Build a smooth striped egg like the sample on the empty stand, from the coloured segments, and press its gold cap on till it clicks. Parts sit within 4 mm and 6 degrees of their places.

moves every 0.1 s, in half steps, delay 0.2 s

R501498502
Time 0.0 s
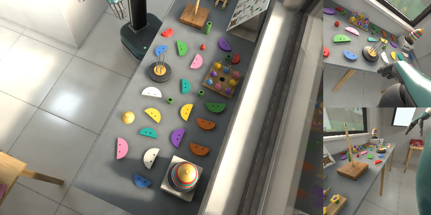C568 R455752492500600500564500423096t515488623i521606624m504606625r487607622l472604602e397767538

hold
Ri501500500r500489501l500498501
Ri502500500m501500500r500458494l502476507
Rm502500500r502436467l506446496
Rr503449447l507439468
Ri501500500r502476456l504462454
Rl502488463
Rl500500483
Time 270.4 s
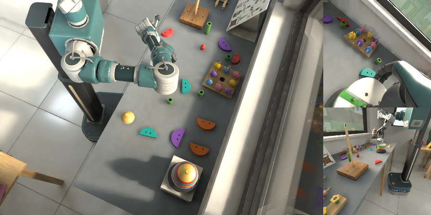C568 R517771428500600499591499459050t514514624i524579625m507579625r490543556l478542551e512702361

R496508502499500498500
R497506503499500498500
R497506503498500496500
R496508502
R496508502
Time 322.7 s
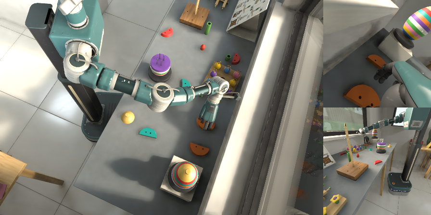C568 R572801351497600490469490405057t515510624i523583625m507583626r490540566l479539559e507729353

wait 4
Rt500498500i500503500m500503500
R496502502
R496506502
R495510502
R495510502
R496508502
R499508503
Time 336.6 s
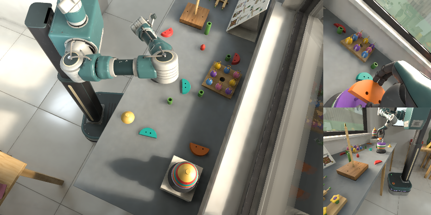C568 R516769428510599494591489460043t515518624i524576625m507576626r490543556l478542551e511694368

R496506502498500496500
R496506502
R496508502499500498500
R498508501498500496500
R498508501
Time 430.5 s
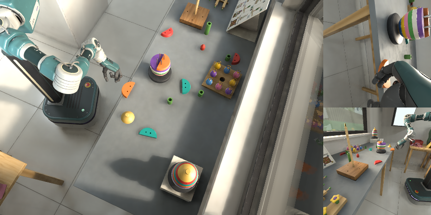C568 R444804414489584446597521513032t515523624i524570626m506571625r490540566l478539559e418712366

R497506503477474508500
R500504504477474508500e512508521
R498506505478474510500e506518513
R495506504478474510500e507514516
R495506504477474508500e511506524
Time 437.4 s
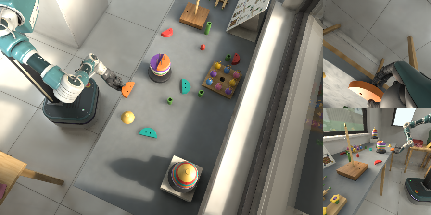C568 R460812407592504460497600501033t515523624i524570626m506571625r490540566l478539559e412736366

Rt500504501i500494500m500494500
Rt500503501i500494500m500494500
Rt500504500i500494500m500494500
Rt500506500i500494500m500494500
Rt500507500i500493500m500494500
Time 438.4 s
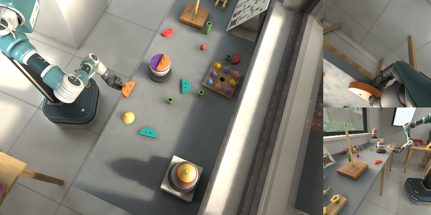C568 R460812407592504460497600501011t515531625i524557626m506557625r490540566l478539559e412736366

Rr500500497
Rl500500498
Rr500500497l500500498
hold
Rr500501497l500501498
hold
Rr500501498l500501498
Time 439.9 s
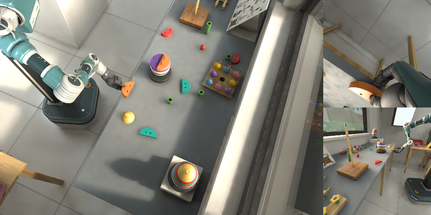C568 R460811407592504460497600501009t515533624i523557625m506557625r490542556l478542551e412735366

R516430515
R530422523
R540422530497502499500e524456513
R544424533e526456519
R544424535499500498500e522460519
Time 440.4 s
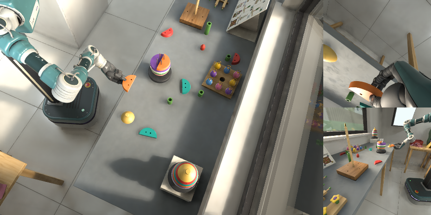C568 R464793410592504460496600501009t515533624i523557625m506557625r490543556l478542551e415724365

R542426534499500498500e519462518
R542426534498500496500e521460521
R546430538e521466526
R552438542e522472534
R558450546499500498500
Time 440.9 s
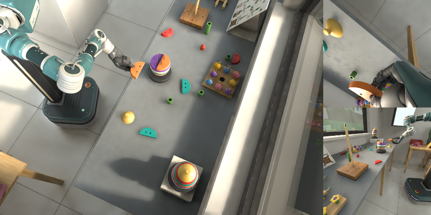C568 R475775418591502460498600500009t515533624i523557625m506557625r490543556l478542551e420715369

R564466550
R568480553
R561492547
R548500537
R526512523
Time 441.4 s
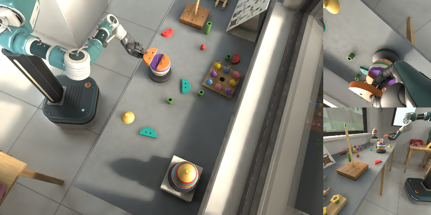C568 R493763430591501459499600500009t515533624i523557625m506557625r490543556l478542551e427710382

R509520511
R500516504
hold
hold
R498498501
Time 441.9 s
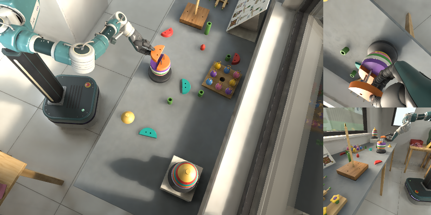C568 R500766436591501459499600500009t515533624i523557625m506557625r490543556l478542551e429713389

hold
R498502501
R498506501
R497508499
R496506500
R496506502
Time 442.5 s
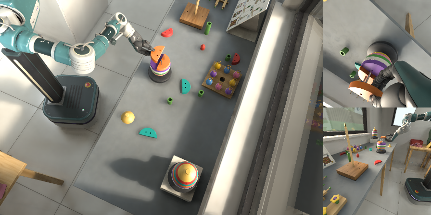C568 R500767435592501460499600500009t515533624i523557625m506557625r490543556l478542551e429714389

R498504501t501521492m500491496
R498504501
R498504501
hold
R497502503
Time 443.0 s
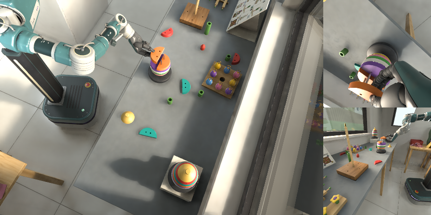C568 R500769435592501460499600500009t514533624i523557625m507557625r490543556l478542551e429715389

R497502503
R499502503
R499502503
R496504502
R496504502
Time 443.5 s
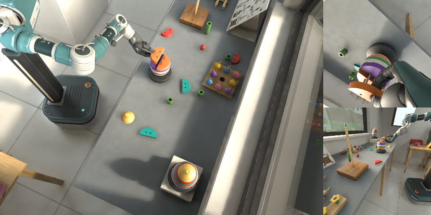C568 R500770435591501460499600500009t514533624i523557625m507557625r490543556l478542551e429715389

R498504501
R498504501
R497504503
R497506503
R496506502
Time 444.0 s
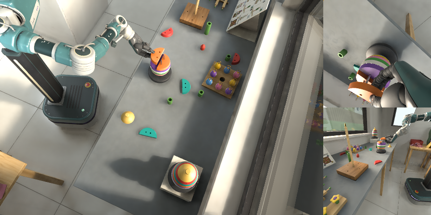C568 R500771435592501460499600500009t514534624i523557625m507557625r490543556l478542551e429716389

R496506502
R496506502
R496506502t503521493i499489496
R496506502
R498498501
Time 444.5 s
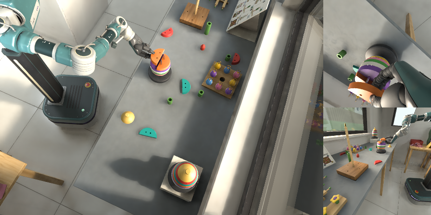C568 R500773435592501460499600500009t514534624i523557625m507557625r490543556l478542551e429717389

hold
R496496502
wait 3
Rt501504498i500499500m500499500l501500500
Rt499490500i500499500
Rt500490500i500499500m500499500
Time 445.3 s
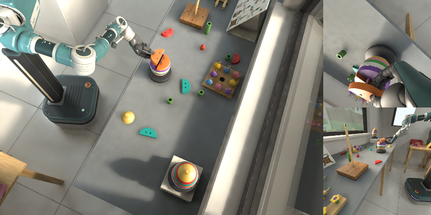C568 R500773435592501460499600500009t515533624i524557625m507557625r490543556l478542551e429717389

Rt500489500
R499498503t499489500
Rt499495500
R499498503501500502500t499499500
Rt500502500
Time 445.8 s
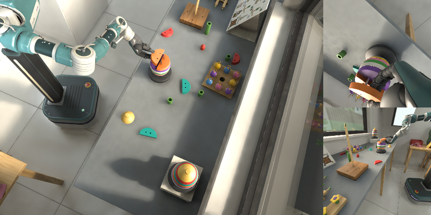C568 R500773435591501460499600500023t514519624i525556626m507557625r490543556l478542551e429717389

Rt500502500
hold
hold
R496500502
R496502502
R496506502
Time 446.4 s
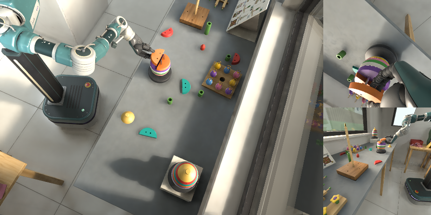C568 R500773435591502460498600500022t514520624i525557626m507557625r490543556l478542551e429717389

R497506503
R497506503
R496508502
R496508502
R495506504
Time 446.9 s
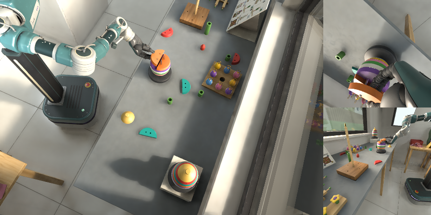C568 R500775435591502460498600500021t514520624i525556626m507557625r490543556l478542551e429718389

R494506505
R494504505
R493504503m500501500
R491504504
R491504504
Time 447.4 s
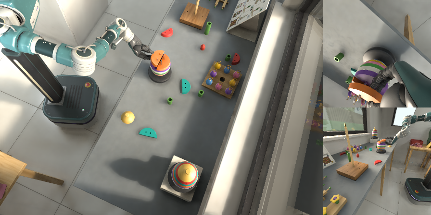C568 R498777436592502460498600500021t514520624i525556626m507556625r490543556l478542551e429719390

R492504506
R492504506
R491504504
R493504503
R493504503
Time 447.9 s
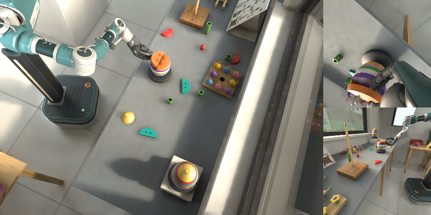C568 R497778437591502460498600500022t514520624i525556626m507557625r490543556l478542551e428720390

R494504505
R494502505
R493502503
R491502504
R489502505
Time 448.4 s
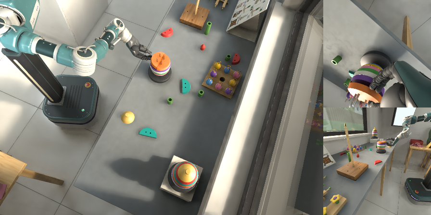C568 R495779437592502460498600500022t514520624i525556626m507558625r490543556l478542551e428721391

R488500508t500501500
R488500508
R489498505
R491498504
hold
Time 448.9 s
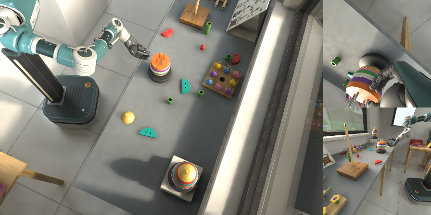C568 R493780438591502460498600500021t514521624i525556626m507557625r490543556l478542551e428722391

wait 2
R498496501
R498484501e502484504
R498466501e502466504
R499452503e501458502
R497450503e500456500
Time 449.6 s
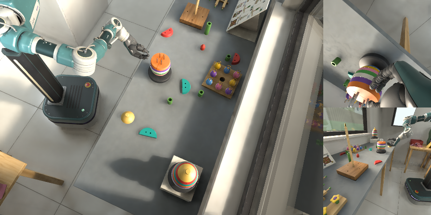C568 R492778438591502460498600500021t514521624i525556626m507557625r490543556l478542551e428720391

R498452501e501456502
R498456501e501460502
R498464501e501466502
R497468503e499470503
R497464503e500466504
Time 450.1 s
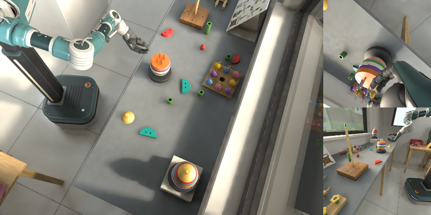C568 R492765438591502460498600500021t514521624i525556626m507557625r490543556l478542551e429708391

R496468502e500464504
R498482501
hold
hold
hold
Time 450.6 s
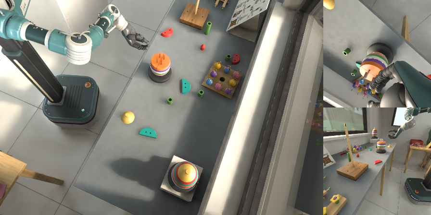C568 R492758438591502460498600500021t514521624i525556626m507557625r490543556l478542551e428699391

hold
R496498500502504499500t501506500i500505500m499505500r500498504l501498504
R495498498505508498500t501503500i499513500m499512500r500498510l501497508
R494498496511512495500t501496500i499514500m500517500
R495498494515516495500t501488500i499517500m500519500
